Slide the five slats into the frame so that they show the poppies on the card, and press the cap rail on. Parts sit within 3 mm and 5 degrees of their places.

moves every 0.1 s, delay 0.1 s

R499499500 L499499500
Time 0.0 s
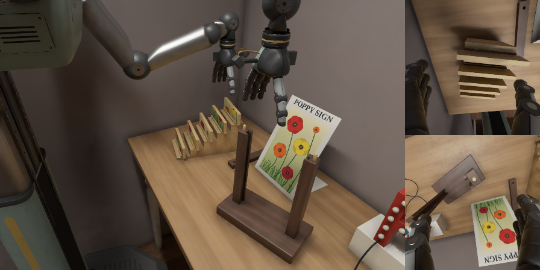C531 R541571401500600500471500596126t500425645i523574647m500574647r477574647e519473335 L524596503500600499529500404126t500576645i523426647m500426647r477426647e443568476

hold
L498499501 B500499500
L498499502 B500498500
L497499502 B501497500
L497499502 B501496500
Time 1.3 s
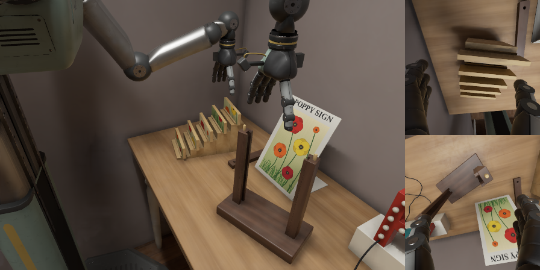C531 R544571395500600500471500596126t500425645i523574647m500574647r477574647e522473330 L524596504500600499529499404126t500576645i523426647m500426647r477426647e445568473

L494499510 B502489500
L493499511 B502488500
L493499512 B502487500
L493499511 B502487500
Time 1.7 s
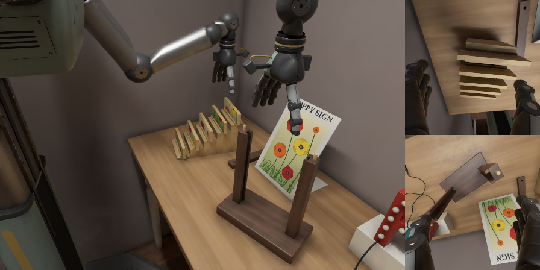C531 R546571390500600500471500596126t500425645i523574647m500574647r477574647e524473325 L524596504500600499529499404126t500576645i523426647m500426647r477426647e446568469

L493499511 B502486500
L493499513 B502486500
L493498513 B502485500
L492498513 B503485499
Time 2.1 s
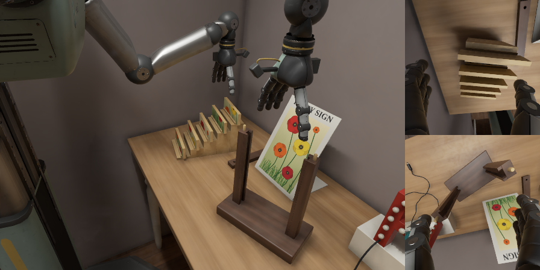C531 R549571385500600500471500596126t500425645i523574647m500574647r477574647e527473320 L524596504500600499529499404126t500576645i523426647m500426647r477426647e448568466

L492499514 B503484500
L492500514 B503484500
L492499515 B502484500
L491499515 B502484500
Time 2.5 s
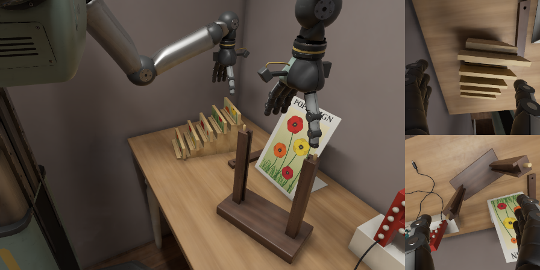C531 R552571378500600500471500596126t500425645i523574647m500574647r477574647e530473314 L524596504500600499529499404126t500576645i523426647m500426647r477426647e450568462

L491498514 B503484500
L491499515 B503483500
L493499515 B503483500
L492499515 B503483500
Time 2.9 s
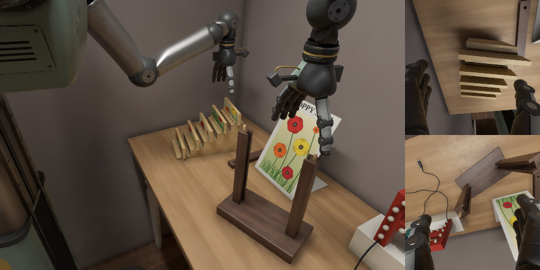C531 R555571372500600500471500596126t500425645i523574647m500574647r477574647e533473307 L524596504500600499529499404126t500576645i523426647m500426647r477426647e452568457

L491499514 B503483500
L491499514 B503483500
L491499514 B503483500
L491499515 B502484500
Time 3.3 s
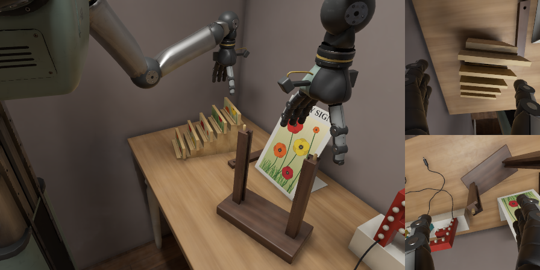C531 R559571365500600500471500596126t500425645i523574647m500574647r477574647e536473300 L524596504500600499529499404126t500576645i523426647m500426647r477426647e455567453

L492499514 B502484500
L492499514 B503484499
L492499514 B503485500
L493499513 B502485500
